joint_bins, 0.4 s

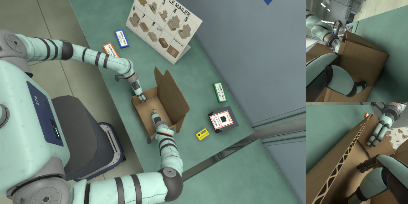R joints 76 37 -120 81 14 6 50, 453 -91 11, 19 1 -98, 13 99 4, 81, tips 10 -12 102, 17 87 105, 2 87 105. L joints 25 30 -40 84 94 -50 -70, 445 64 33, 39 -26 -89, 8 97 -24, 23, tips 14 -31 103, 17 -71 106, 4 -62 104. Torso joints 391. Base. Camera 231 -233 971, 25 24 -94, 89 -44 12

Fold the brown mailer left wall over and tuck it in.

128 128 128 128 128 128 128 255 128 128 128 128 128 128 128 128 128 128 128 128 128 128 128 128 77 122 160 141 128 132 128 128 129 128 128 128 128 128
